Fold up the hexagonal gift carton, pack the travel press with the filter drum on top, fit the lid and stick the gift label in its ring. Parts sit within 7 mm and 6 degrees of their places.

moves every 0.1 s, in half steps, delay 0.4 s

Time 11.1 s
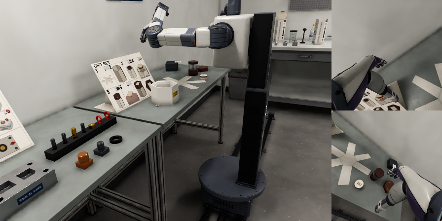C523 R590549721500600500412500548096t515488623i521606624m504606625r487607622l472604602e659568708 L473546673500600500588500452096t515512623i521394624m504394625r487393622l472396602e486532586

hold
B500496506
B500486520
B500473538
B499462552
B497457559
B496458558
B495464550
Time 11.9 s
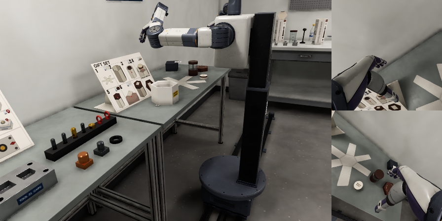C523 R586549723500600500410500544096t515488623i521606624m504606625r487607622l472604602e657568712 L471546670500600500590500456096t515512623i521394624m504394625r487393622l472396602e487532585

B495474537
B497487520
hold
hold
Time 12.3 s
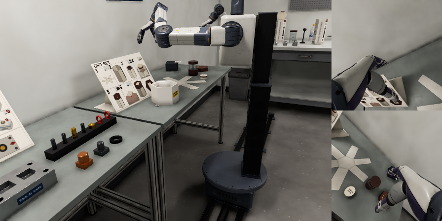C523 R573550735500600500404500528096t515488623i521606624m504606625r487607622l472604602e644567734 L468546664500600500596500472096t515512623i521394624m504394625r487393622l472396602e497532581

hold
hold
hold
hold
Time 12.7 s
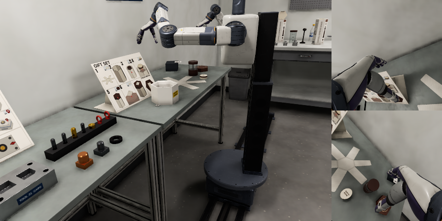C523 R569549737500600500403500523096t515488623i521606624m504606625r487607622l472604602e638567743 L468546660500600500597500477096t515512623i521394624m504394625r487393622l472396602e503532579

hold
hold
hold
Lr500504501
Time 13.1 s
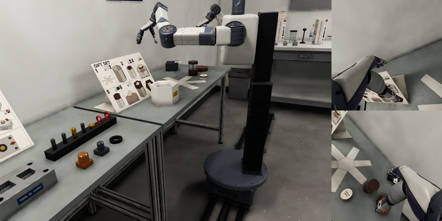C523 R569549737500600500403500523096t515488623i521606624m504606625r487607622l472604602e638568742 L468546660500600500597500477096t515512623i521394624m504394625r487393622l472396602e503532579

Li501500500m501500500r500524499l501512505
Li502500500m502500500r501558481l505543504
Lr502561455l507563481
Li502500500r503540449l506551455
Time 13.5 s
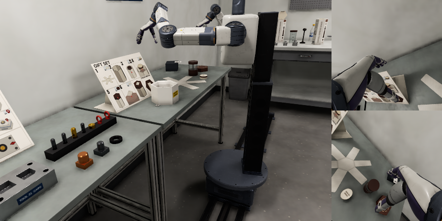C523 R569549737500600500403500523096t515488623i521606624m504606625r487607622l472604602e638568742 L468546660500600500597500477096t515512623i521394624m504394625r487393622l472396602e503532579

Ll502524457
Lr501501487l500502476
Ll501500494
R499496497 L500502500502502501500t500492501i500511501m500508500r500500496l501500496
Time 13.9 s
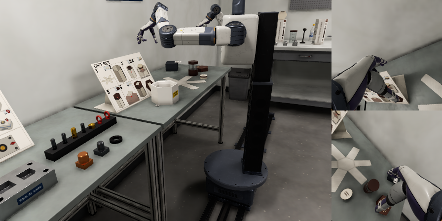C523 R569549737500600500403500523096t515488623i521606624m504606625r487607622l472604602e638568742 L468546660500600500597500477096t515512623i523395624m506394625r489456593l477450598e503532579

R494488494500496500500e504480508 L501510496504512501500t500488501i500515501m500512500e495502475
R486490485500488500500 L502522494508520500500t500487501i500514500m500512500e492506460
R474520469500476500500 L502530492510526501500t500488500i500511500m500512500
R463552457500468500500 L507536492511528504500t500487500i500512500m500512500
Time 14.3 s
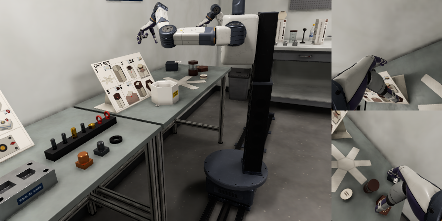C523 R569549737500600500403500523096t515488623i521606624m504606625r487607622l472604602e638568742 L468546660500600500597500477096t515512623i524395624m506394625r490460570l479461563e503532579

R456566453500464500500 L511538491513532504500t500487500i500513500m500512500
R456566453499464502500 L516538488515532505500t500487500i500510500m500512500
R458568453499464502500 L521536486517532505500t500496500i500505500m500505500
R458566455499464502500 L528536486518532508500t500497500i500502500m500505500
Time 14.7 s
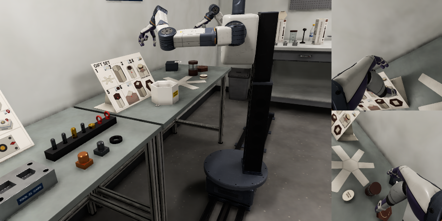C523 R564551732500600500401500511096t515488623i521606624m504606625r487607622l472604602e639565743 L468551659499600506592503462070t515497624i524413625m506409625r490460566l479461560e502534572

R458566453499462502500 L533540483518532508500t500498500m500504500
R458564453499462502500e497490510 L536542480518530510500t500496500i500503500m500503500l500500499e518550428
R456564453499464502500 L541540477520530510500t500499500i500501500
R454566452499464502500 L545538476521528513500t500499500
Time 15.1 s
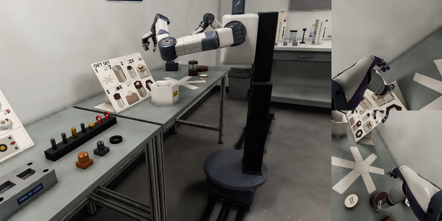C523 R555566722500600500401500484096t515488623i521606624m504606625r487607622l472604602e640569741 L472559657497598518580513442046t515484624i524424625m506421625r490460566l479461560e502545559

R451566449499462502500 L550536474523528514500i500499500
R453568450499462502500 L555536473523526514500i500499500
R456570455499466502500e447492515 L559536472523524514500
R458570455499466502500e435548494 L565536472522522515500
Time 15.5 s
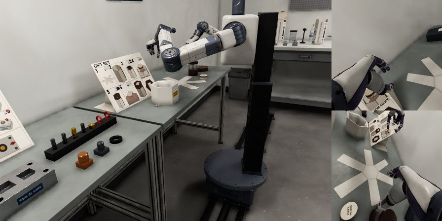C523 R546580712500600500410500457096t515488623i521606624m504606625r487607622l472604602e638567743 L481567654495595532564528428042t515482624i524426625m506424625r490460566l479461559e506557545

R454568452499464502500 L568534469524520516500
R455568450499464502500 L571532468526518517500
R458566453499466502500 L570528465528518517500
R465562458500468500500 L570524463530516518500
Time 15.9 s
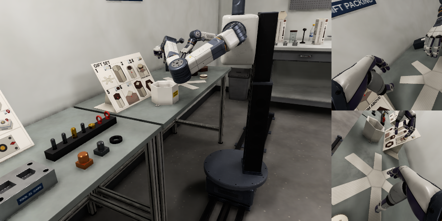C523 R536595701500600499424499435096t515488623i521606624m504606625r487607622l472604602e629560748 L493575648492587549546547424042t515482624i524425625m506424625r490460566l479461559e515567529

R472546468502474501500 L571522462530512518500
R479532479501482503500 L576520459530510518500
R490516491499492502500 L575514456531506516500
L575510456533506515500
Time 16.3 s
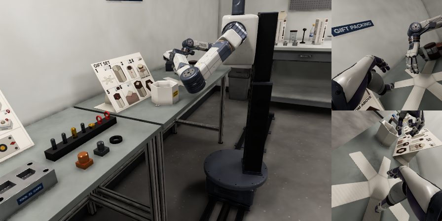C523 R527609691499600499444499417096t515488623i521606624m504606625r487607622l472604602e614576743 L508581642489574566528566430042t515482624i524425625m506424625r490460566l479461559e529576514

L575514461532506512500
L573522468529508509500
R500500500 L578542478527510507500
L581558488526512504500
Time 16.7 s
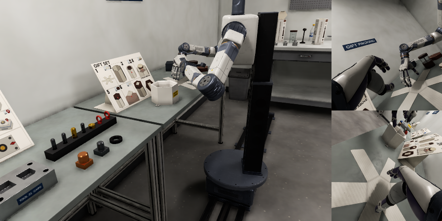C523 R523615687499600499454499411096t515488623i521606624m504606625r487607622l472604602e607582738 L523583633485555582515583446042t515482624i524425625m506424625r490460566l479461559e548581502

L584566493523516501500
L584566493521518500500
L584568493521518500500
L583570495521516500500
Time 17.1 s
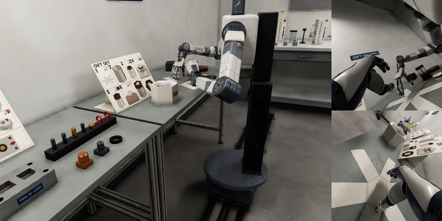C523 R523615687499600499454498411096t515488623i521606624m504606625r487607622l472604602e607582738 L540589627487535593506594465042t515482624i524425625m506424625r490460566l479461559e564583496

L581574496521516500500
L573578502521514500500
L553578512518508502500
L532576525515506500500
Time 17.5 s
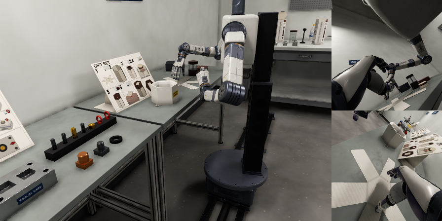C523 R523615687499600499454498411096t515488623i521606624m504606625r487607622l472604602e607582738 L559602625498519598501598481042t515482624i524425625m506424625r490460566l479461559e570588498

L516562535511504499500
L506546540
L503534539
L502526532500500500500
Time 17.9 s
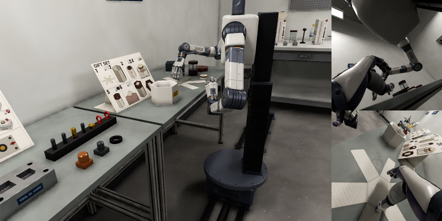C523 R523615687499600499454499411096t515488623i521606624m504606625r487607622l472604602e607582738 L573618626505504600500600496042t515482624i524425625m506424625r490460566l479461559e575598507

L503514518
L500504506
hold
hold
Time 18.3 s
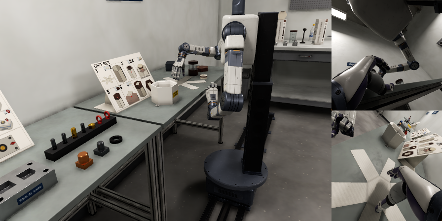C523 R523615687499600499454499411096t515488623i521606624m504606625r487607622l472604602e607582738 L575627634506500600500600500042t515482624i524425625m506424625r490460566l479461559e576606519

hold
Rt500496499i500505498m500502499r500501500
Rt498488494i500513493m500509495r500506497l500502499
Rt501481488i500519488m500513491r500514492l499509494
Rt501481486i500517487m500521485r500516489l499513490
Rt502486488i500514487m500515488r500517487l498518483
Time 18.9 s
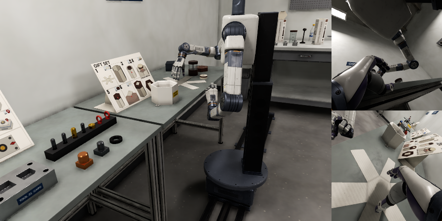C523 R523615687499600499454498411096t515488623i521606624m504606625r487607622l472604602e607582738 L575628635506500600500600500042t515482624i524425625m506424625r490460566l479461559e577608522

Rt499493494i500508492m500511492
Rt498497497r500507493
Rt499499499r500503497l499503496
R500504500m500501499
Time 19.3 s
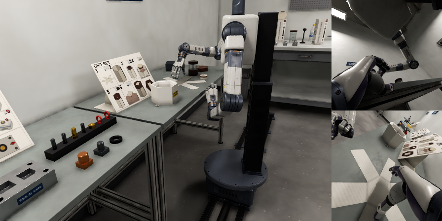C523 R523615687499600499454498411096t515470613i521622615m504619617r487619615l471611597e607582738 L575628635506500600500600500042t515482624i524425625m506424625r490460566l479461559e577608522

R497516501
R497530501501500498500
R497538503
R497540503
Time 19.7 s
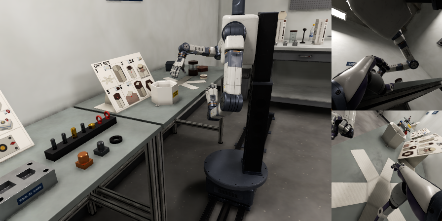C523 R523615687499600499454498411096t514464607i521630607m504630609r487630605l470624585e607582738 L575628635506500600500600500042t515482624i524425625m506424625r490460566l479461559e577608522

R497538503
R499532502
R499524502
R500516500
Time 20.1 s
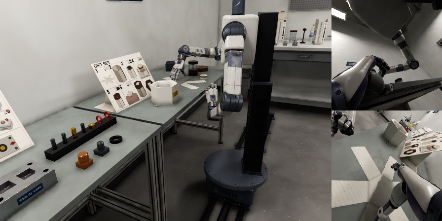C523 R523621688500600499454499411096t515464606i521630607m504631608r487630605l470623586e607584737 L575628635506500600500600500042t515482624i524425625m506424625r490460566l479461559e577608522

R500508500
hold
hold
R500502500
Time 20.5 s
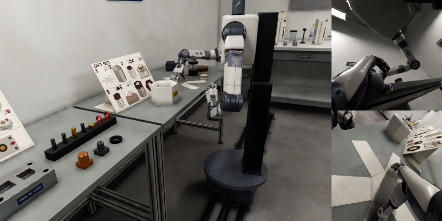C523 R522628688500600499454499411096t515464606i521630607m504631608r487630605l470623586e608586736 L575628635506500600500600500042t515482624i524425625m506424625r490460566l479461559e577608522

R500506500
R500510500
R500514500
R500514500
Rt500501500
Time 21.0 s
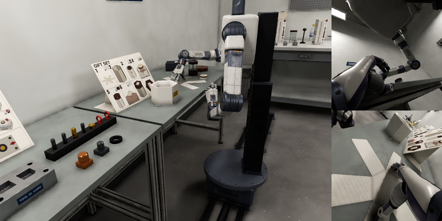C523 R522629688500600499454499411096t515464606i521630607m504631608r487630605l470623586e608586736 L575628635506500600500600500042t515482624i524425625m506424625r490460566l479461559e577608522

Rm500499502
R504514495501496498500t500501501
R507512490501492498500
R512512481501486496500t500502502m501498503
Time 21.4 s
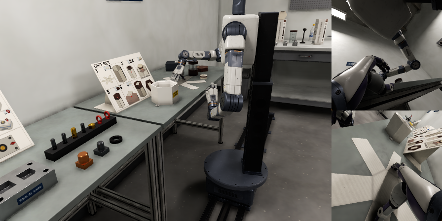C523 R522630688499600499454499411096t515463605i521630607m504631607r487630605l470623586e608586735 L575628635506500600500600500042t515482624i524425625m506424625r490460566l479461559e577608522

R517512474501480496500m502496503
R521512467501474498500t501502502
R523512461501470498500i500499500m502494503
R526512456501466498500m503494503
R530512453501464498500t501502503m503494504
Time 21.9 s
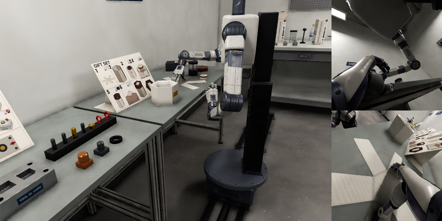C523 R523630686499600499458499409096t514463605i521630607m503633607r487630605l470623586e608587735 L575628635506500600500600500042t515482624i524425625m506424625r490460566l479461559e577608522

R527512454501464498500i501500500m503493504
R527512454501464496500t500503503m503493505
R526512458501470496500m504493505
R525512460501478498500m504492505
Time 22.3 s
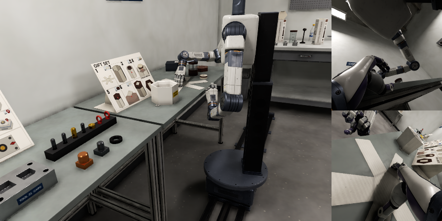C523 R527630679499600499478499403096t515463605i521630607m502633606r487630605l470623586e605588734 L575628635506500600500600500042t515482624i524425625m506424625r490460566l479461559e577608522

R526512456
R527512454t499503503m503492505
R525512462t499503503i499500500m503492505
R519512474
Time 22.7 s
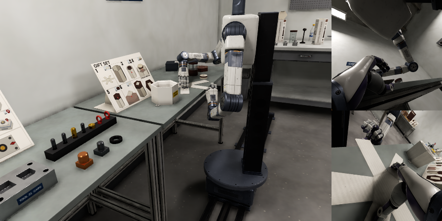C523 R532630670499600499501499400096t516463606i521630607m503632607r487630605l470623585e600590731 L575628635506500600500600500042t515482624i524425625m506424625r490460566l479461559e577608522

R511512487m502494504
Rt500503503
Rm501495504
Rt501503503
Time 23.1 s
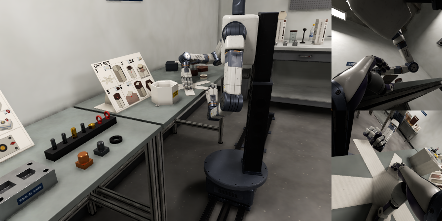C523 R537629661499600498505498400096t515463606i522630607m505630608r487630605l470623585e600592729 L575628635506500600500600500042t515482624i524425625m506424625r490460566l479461559e577608522

Lt500495500i500505500m500505500
Rt501504503m501496503
Lt500495500i500505500m500505500
Rt502504503 Lt500496500i500505500m500505500
Rm500497503 Lt500496500i500505500m500505500
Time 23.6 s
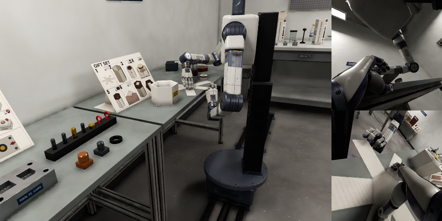C523 R538629660499600498505498400096t514463606i521630607m505629609r487630605l470624585e600593729 L575628635506500600500600500042t515482624i524425625m506425625r490460566l479461559e577608522

Lt500496500i500505500m500505500
Lt500496500i500505500m500505500
Lt500495500i500505500m500505500
Rm500498502 Lt500495500i500505500m501505500
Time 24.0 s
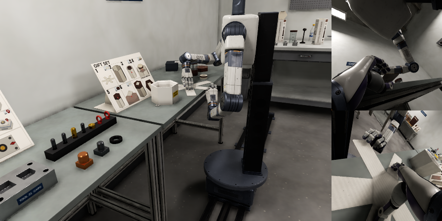C523 R538629660499600498505498400096t514463606i521630607m505629609r487630605l470624585e600593729 L575628635506500600500600500029t515476624i524432625m506431625r490460566l479461559e577608522

Lt500495500i500506500m501505500
Lt500495500i500506500m500505500
Lt500495500i500506500m500506500
Rt502504503m500499502 Lt499495500i500506500m500506500
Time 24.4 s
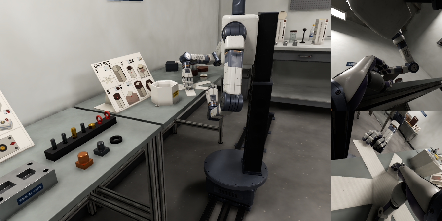C523 R538629660499600497505497400096t514463606i521630607m504629609r487630605l470624585e600593729 L575628635506500600500600500018t515471625i524438626m506437625r490460566l479461559e577608522

Lt499495500i500506500m500506500
Rt503504504 Lt500495500m500505500
Lt500495500i499502499m500501499
R503508499 Lt500498500i499504499m500502499
